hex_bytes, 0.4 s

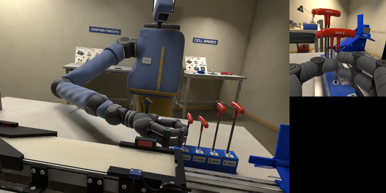R 149 237 495, 91 2 -41, -41 0 -91, 0, tips 0 -10 158, 15 7 160, -15 7 160. Base. Camera 1087, 2 25 97, 100 -8 0

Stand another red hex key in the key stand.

7EC806802800800800FFF8007CC81480083581D800839823800800800
